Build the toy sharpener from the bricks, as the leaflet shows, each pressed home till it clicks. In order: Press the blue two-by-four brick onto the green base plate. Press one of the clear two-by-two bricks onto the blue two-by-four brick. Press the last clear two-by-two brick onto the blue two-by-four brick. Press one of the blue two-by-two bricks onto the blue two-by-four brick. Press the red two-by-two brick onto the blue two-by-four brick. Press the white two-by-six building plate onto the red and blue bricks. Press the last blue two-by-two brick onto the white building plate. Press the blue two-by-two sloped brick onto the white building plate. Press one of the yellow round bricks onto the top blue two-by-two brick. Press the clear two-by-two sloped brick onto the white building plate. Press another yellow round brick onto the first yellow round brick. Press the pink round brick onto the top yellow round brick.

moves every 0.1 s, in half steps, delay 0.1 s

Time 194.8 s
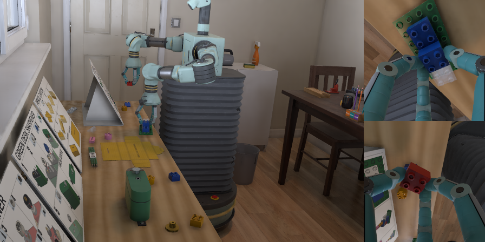C516 R436615817500600500598500482018t500464647i504505645m493506647e430561887 L471637698500600500401500487019t500537647i506495646m494495646e529566661

hold
hold
hold
L500488502
L499482506i486513489m515514488
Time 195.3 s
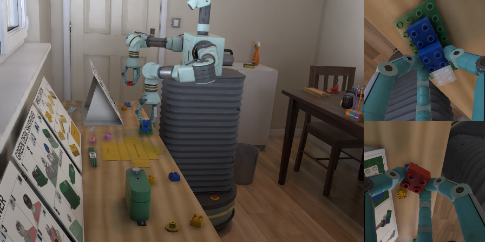C516 R436615817500600500598500482018t500464647i504505645m493506647e430561887 L471636698500600500401500487019t500537647i506495646m495495646e530566661

L494478519
L491482535
L483488554
L478492569500502502500e432508513
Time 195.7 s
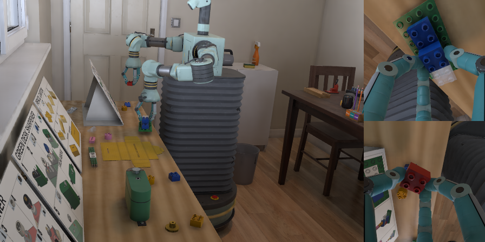C516 R436615817500600500598500482018t500464647i504505645m493506647e430561887 L470634702500600500401500487019t500537647i506495646m494495646e528565661

L472494578
L472494582i487514489m514514488
L472496582
L471498584
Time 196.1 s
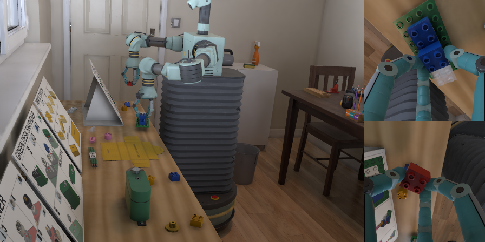C516 R436615817500600500598500482018t500464647i504505645m493506647e430561887 L465633714500600500401499488019t500537647i506496645m494495646e516567663

L471496584
L471496584500502500500t500480493m513515489
L471496584
Rm511486491 L471498584500502502500i488514490
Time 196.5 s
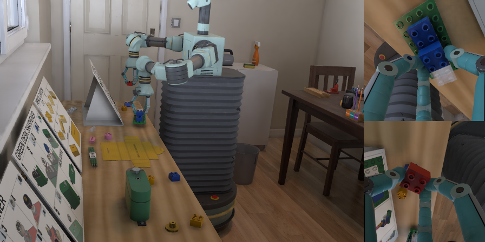C516 R436615817500600500598500482018t500464647i504505645m493506647e430561886 L460633728499600499401499489019t500538647i506496645m494496646e501570669

L471498584
L472498582
L472498582
L471498584502502500500
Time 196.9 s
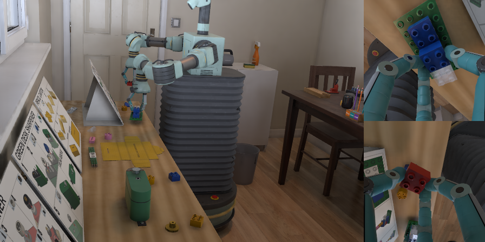C516 R436615817500600500598500482018t500464647i504505645m493506647e430561886 L455633741499600499401499489019t500538647i506496645m495496646e487573677

Rm516489489 L471500584t500479493i489513491m512514490
L472500582500502502500
L476506569
L481510553
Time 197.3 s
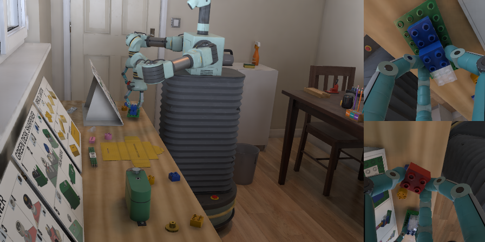C516 R436615817500600500598500482018t500464647i505505645m493506647e430561886 L449634755499600499400499490019t500538647i507496645m494496646e475575688

L490516531
L495518515
L499514504
Li490514491m511514490
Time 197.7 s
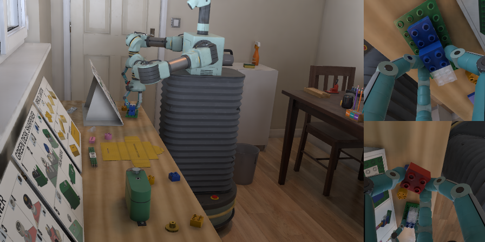C516 R436615817500600500598500482018t500464647i505505645m493506647e430561886 L447637761498600499400498490019t500538647i507496645m495496646e469577694

hold
L502498500
hold
hold
Li491514492m510515491
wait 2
L502498498
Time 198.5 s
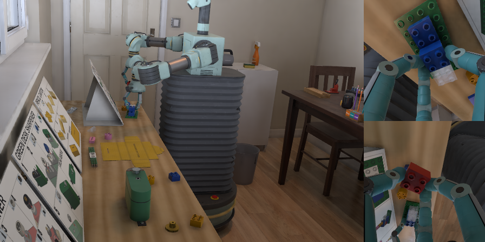C516 R436615817500600500598500482018t500464647i505505645m493506647e430561887 L447637761498600499400498491019t500538647i507497646m494497646e470578694

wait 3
L502500500
L502502500t500478493i492513492m509515491
L502502502
Rm515487489 L502502502
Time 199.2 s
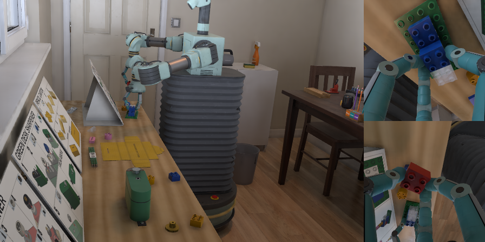C516 R436615817500600500598500482018t500464647i505505645m493506647e430561887 L447638760498600499400498491019t500538647i507497646m494497646e470579694

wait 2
Lt500483495i492508495m507511494
Lt500494499i498503498m502504498
Lt500501500i501500500m499500500
Lt500502500i502499500m498499500
Lt500503500i503499500m497499500
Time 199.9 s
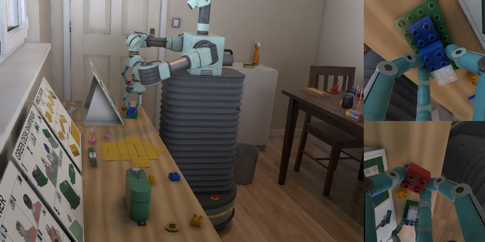C516 R436615817500600500598500482018t500464647i505505645m493506647e430561887 L447638761498600499400498490022t500540647i508496646m494496646e470579694

Lt500503500i504498500m496498500
Lt500512500i519489500m480489500
Lt500518500i530483501m469483501
Lt500513500i526485501
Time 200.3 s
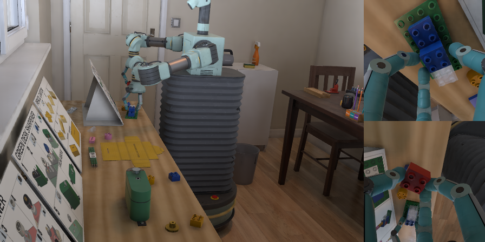C516 R436615817500600500598500482018t500464647i505505645m493506647e430561887 L447638761498600499400498491044t500549647i519490646m483489646e470579694

Lt500504500
Lt500497499m493496499
Lt500494500i502498500
Lt500494500
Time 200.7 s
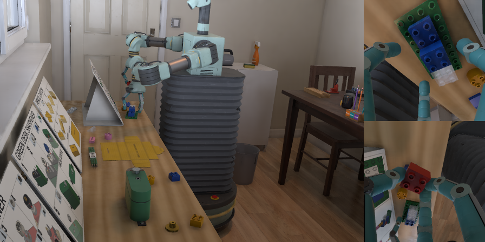C516 R436615817500600500598500482018t500464647i505505645m493506647e430561887 L447638761498600499400498491081t500556647i539478647m461478647e470579694

Lt500494500
Lt500493500
Lt500495500
hold
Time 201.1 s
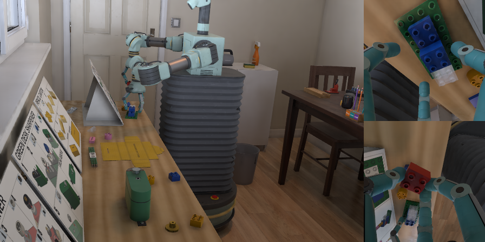C516 R436615817500600500598500482018t500464647i505505645m493506647e430561887 L447638761498600499400498491077t500548647i539477647m460477646e470579694

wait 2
L502484500
L504468501
L504448501
L505434497
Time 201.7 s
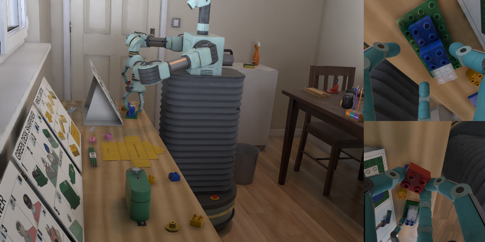C516 R436615817500600500598500482018t500464647i505505645m493506647e430561887 L447637761498600499400498491076t500546647i539477647m460477646e469578694

L510432480
Rm514486489 L518436459
L529450434
L537464417
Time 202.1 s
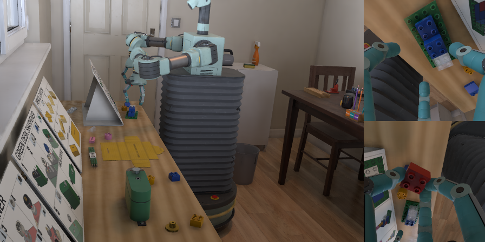C516 R435615817500600500598500482018t500464647i504505645m493506647e430561887 L449626758498600499400498490076t500546647i539477647m460477646e470571691

L542472402500500498500
L545474397
L547474395
L547474395
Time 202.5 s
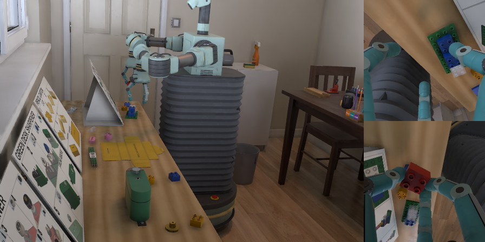C516 R436615817500600500598500482018t500464647i504505645m493506647e430561887 L455621743498600500400498490076t500546647i539477647m460477646e483566679

L545474397
L544474401500502498500
L544474401
L546474399
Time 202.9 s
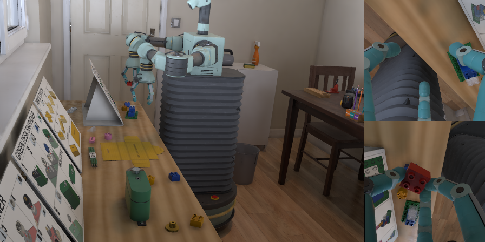C516 R436615817500600500598500482018t500464647i504505645m493506647e430561887 L462617725499600500400499491076t500546647i539477647m460477646e503562667

L547474397
L545476397
L539476406
L533480417498500498500
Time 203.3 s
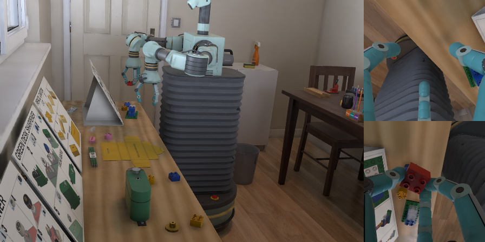C516 R436615817500600500598500482018t500464647i504505645m493506647e430561887 L470613708499600500400499491076t500546647i539477647m460477646e523558661

L525482434
L520486451
L514490472
hold
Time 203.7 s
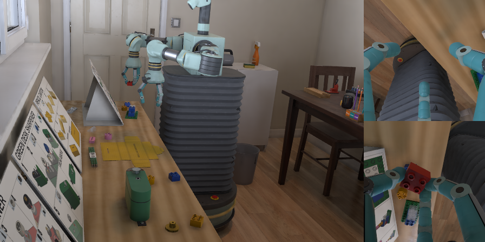C516 R436615817500600500598500482018t500464647i504505645m493506647e430561887 L475610695500600500400500491076t500546647i539477647m460477646e535557660

hold
hold
hold
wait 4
R502498490500498500500 L499498504
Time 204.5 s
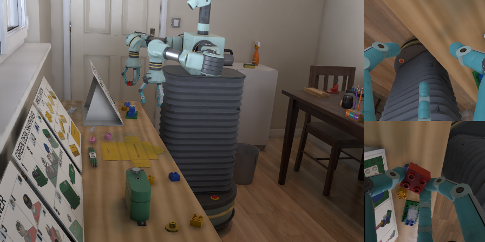C516 R436615817500600500598500482018t500464647i504505645m493506647e430561887 L476610693500600500400500491076t500546647i539477647m460477646e537557660

R505500476
R508502457500494500500
R512504441500492502500
R515506423498490502500
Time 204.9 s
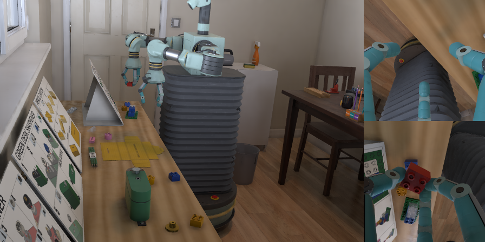C516 R436616812500600500599500484018t500464647i504505645m493506647e428561883 L475610694500600500400500491076t500546647i539477647m460477646e537557660

R518510410498488502500
R519510402498488502500
R520510398498488502500
R520508398498488502500
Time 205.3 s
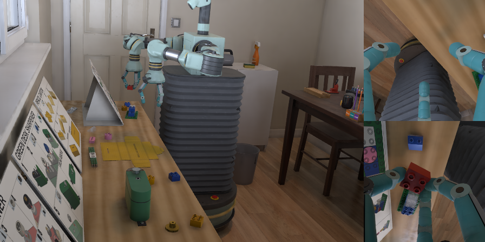C516 R439617797499600500600501491018t500464647i504505645m493506647e426562868 L475610694500600500400500491076t500546647i539477647m460477646e537557660

R518508398498488502500
R520508400498486502500
R520510400498486502500
R517514401500488502500 L502496502
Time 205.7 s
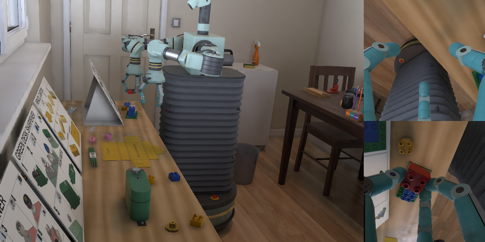C516 R442619779499600499600501498018t500464647i504505645m493506647e425563850 L475610694500600500400500491076t500546647i539477647m460477646e537557660

R515516403500490502500
R512526407498490502500
R513534411
R513538425
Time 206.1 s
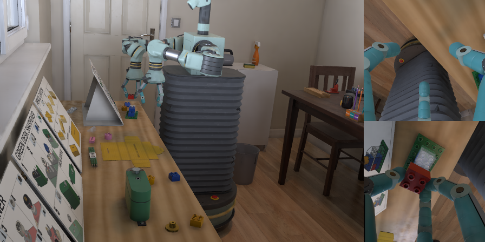C516 R444623763499600499600501504018t500464647i504505645m493506647e428564834 L475610694500600500400500491076t500546647i539477647m460477646e536557660

R512538437
R511532453500498500500
R511522465
R508510481
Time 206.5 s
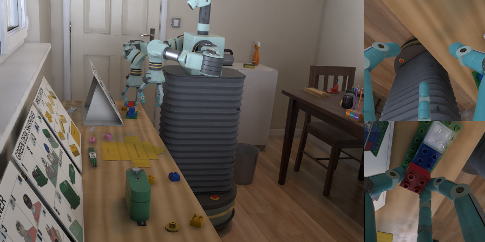C516 R446629752499600499600501506018t500464647i504505645m493506647e433568823 L475610694500600500400500491076t500546647i539477647m460477646e536557660

R505504493
hold
hold
hold
R502498502498500502500
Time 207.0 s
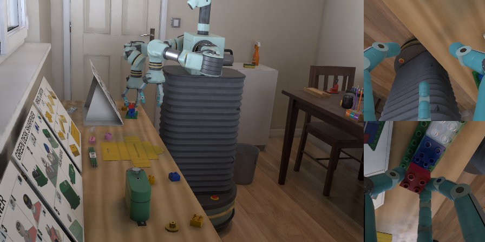C516 R447631750499600499600501506018t500464647i504505645m493506647e434569820 L475610694500600500400500491076t500546647i539477647m460477646e536557660

R503500505m513485489
R503504507496500501500
R505508507
R503514507
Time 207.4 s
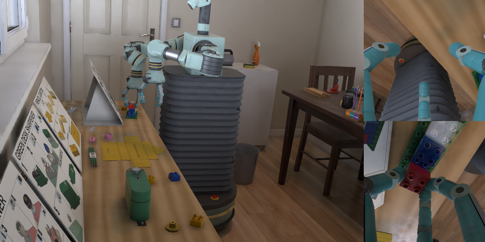C516 R447631751498600497600502506018t500464647i504505645m493505647e434570821 L475610694500600500400500491076t500546647i539477647m460477646e536557660

R503516505
R502518502m516489489e504522499
R502516502
R502512502
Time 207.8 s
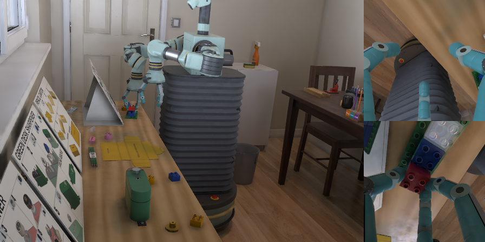C516 R447635751498600497600502506018t500464647i504505645m493506647e434572822 L475610694500600500400500491076t500546647i539477647m460477646e536557660

R502508502
hold
hold
hold
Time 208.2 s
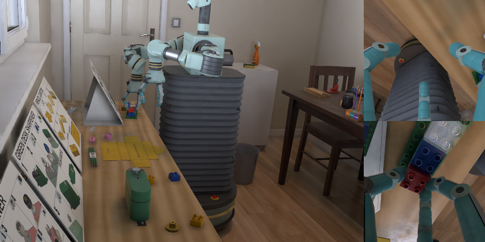C516 R447636751498600497600502506018t500464647i505505645m493506647e434574822 L475610694500600500400500491076t500546647i539477647m460477646e536557660

hold
R501498504502502500500
R501500506502504500500
hold
R501500504
R501500504
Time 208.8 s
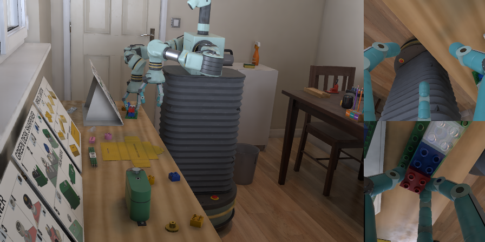C516 R447637751498600498600502505018t500464647i505505645m493506647e434574822 L475610694500600500400500491076t500546647i539477647m460477646e536557660

R502500502
R502500502
hold
hold
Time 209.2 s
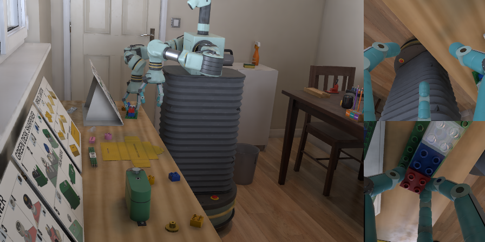C516 R447637752498600498600502504018t500464647i505505645m493506647e434575822 L475610694500600500400500491076t500546647i539477647m460477646e536557660

hold
R502500502t500519494i485489488m518486486
R502504502t500524492i479485483m523483481
R501506504t500525491i479485482m524483480
R501506504
R501508504m524484480
R501510504i479485482
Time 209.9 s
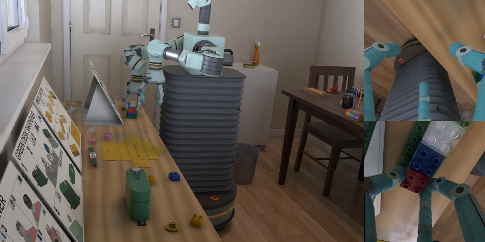C516 R447637752498600497600503505018t500464647i504505645m494506646e434575822 L475610694500600500400500491076t500546647i539477647m460477646e536557660

R503514505
R503516505
hold
hold
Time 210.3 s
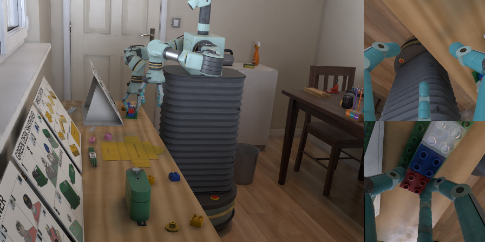C516 R447638752497600497600503505018t500464647i504505645m494506646e434575822 L475610694500600500400500491076t500546647i539477647m460477646e536557660

hold
R503506505
R504502503
R501498504
R501496504
R501494504
R502492502
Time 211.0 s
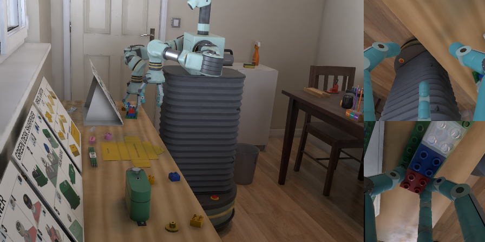C516 R447638752497600498600503505018t500464647i504505645m494506646e434575822 L475610694500600500400500491076t500546647i539477647m460477646e536557660

hold
hold
hold
hold
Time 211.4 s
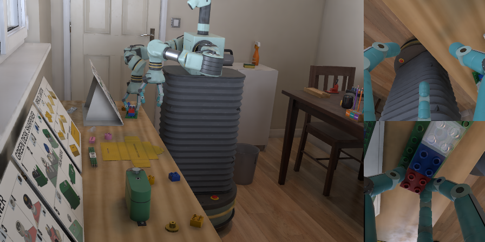C516 R447638752498600498600502504018t500464647i504505645m494506646e434575822 L475610694500600500400500491076t500546647i539477647m460477646e536557660

R502498502
R502500502
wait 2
R502498502
hold
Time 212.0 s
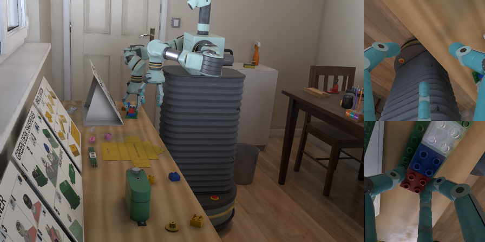C516 R447638752498600498600502504018t500464647i504505645m494506646e434575822 L475610694500600500400500491076t500546647i539477647m460477646e536557660

hold
Rt500513496i488492492m513491491
Rt500500501i499500500m501500500
Rt500498500i501501500m499501500
Rt500498500i502501500m498501500
Rt500497499i503501499m497501499
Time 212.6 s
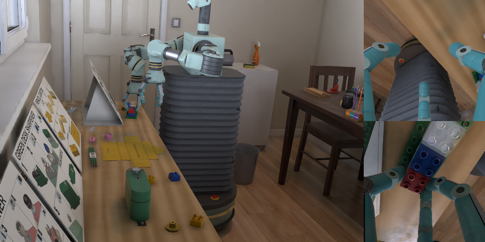C516 R447638752498600498600502504022t500462647i505507646m493507647e434575822 L475610694500600500400500491076t500546647i539477647m460477646e536557660

Rt500493499i511505500m490504499
Rt500485500i526513501m476512500
Rt500483500i530515501m471515500
Rt500490500i523511501m478511500
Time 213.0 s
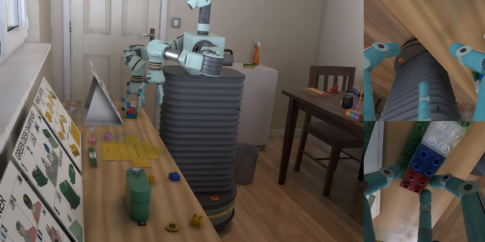C516 R447638752498600498600502504042t500454646i517512646m482512646e434575822 L475610694500600500400500491076t500546647i539477647m460477646e536557660

Rt500498500
Rt500504500
Rt500506500
Rt500507500
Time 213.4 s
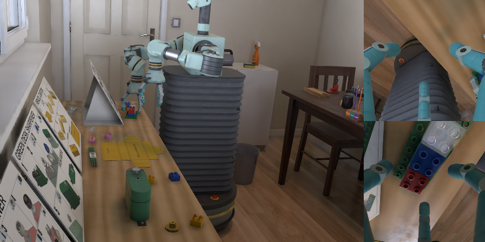C516 R447638752498600498600502504080t500445647i539523647m461523646e434575822 L475610694500600500400500491076t500546647i539477647m460477646e536557660

Rt500506500
hold
Rt500502500
hold
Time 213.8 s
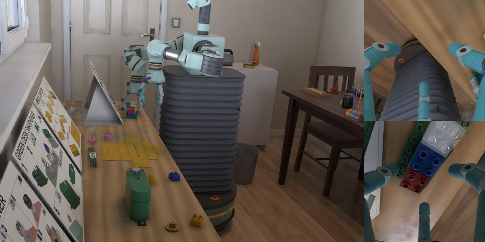C516 R447638752498600498600502504076t500453647i539523647m460523646e434575822 L475610694500600500400500491076t500546647i539477647m460477646e536557660

hold
R502484500
R500466500
R499444504500502500500
R498428510500504500500
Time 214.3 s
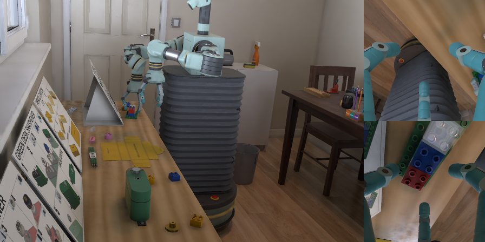C516 R447635752498600498600502504075t500453647i539523647m460523646e434574822 L475610694500600500400500491076t500546647i539477647m460477646e536557660

R495418527500510500500
R489416545500518500500
R481426568500526498500
R474438581500534498500
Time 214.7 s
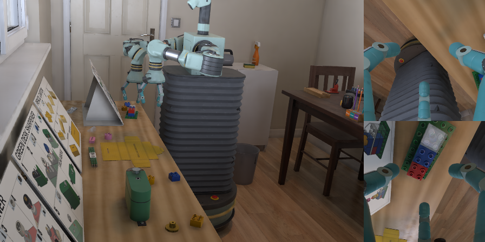C516 R446622756498600498600502498076t500454647i539523647m460523646e431566825 L475610694500600500400500491076t500546647i539477647m460477646e536557660

R470446592502538498500
R469448596502542498500
R469446596502542498500
R467446595500542498500e487482589
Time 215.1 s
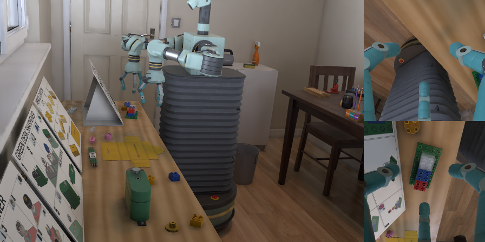C516 R440613771498600499597501475076t500454647i539523647m460523646e427560838 L475610694500600500400500491076t500546647i539477647m460477646e536557660

R467448597500542498500
R467450597500542498500
R466448599502542498500 L502496502
R468448600502542498500
